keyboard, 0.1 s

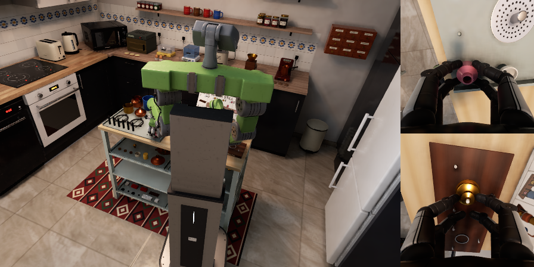R 154 1045 1459, 0 100 0, 24 0 97, 27, tips 18 -21 146, 18 22 146, -18 11 143, -18 -10 143. L -261 1080 1493, 0 100 0, 50 0 86, 16, tips 19 16 146, 18 -17 146, -18 -17 145, -18 17 146. Base. Camera 1109, 3 58 82, 100 -6 0

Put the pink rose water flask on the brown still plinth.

R> z5 index 0 -3 1 middle 0 2 1 ring 0 -2 1 L> x15
